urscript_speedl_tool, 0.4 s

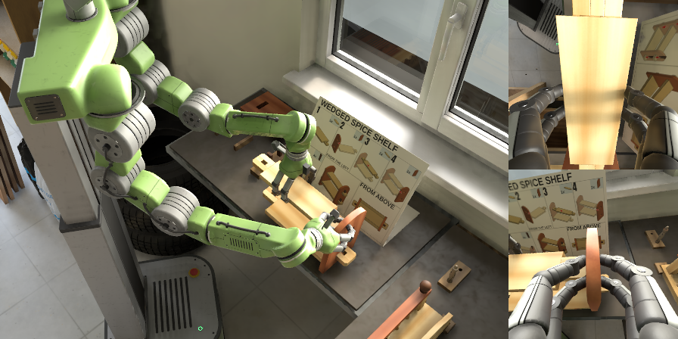R 200 1184 850, 58 56 60, 67 10 -74, 11, tips 18 -14 145, 18 14 145, -18 14 145, -18 -14 145. L 82 1217 1029, -3 100 4, 74 0 68, 77, tips 18 47 147, 18 -46 146, -18 -46 146, -18 47 146. Base. Camera 2201, -2 74 67, 100 3 0

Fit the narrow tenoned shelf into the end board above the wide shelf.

speedl(in_tool([0.000, 0.000, 0.000, 0.00, 0.00, 0.00]), a=5) # right
rq_move(255) # right
set_thumb([0.000, 0.000, 0.000]) # right
set_index([0.000, 0.000, 0.000]) # right
set_middle([0.000, 0.000, 0.000]) # right
set_ring([0.000, 0.000, 0.000]) # right
speedl(in_tool([-0.010, -0.001, 0.011, 0.01, 0.00, 0.00]), a=5) # left
rq_move(128) # left
set_thumb([0.000, 0.000, 0.000]) # left
set_index([0.000, 0.000, 0.000]) # left
set_middle([0.000, 0.000, 0.000]) # left
set_ring([0.000, 0.000, 0.000]) # left
set_base([0.000, 0.000, 0.000])
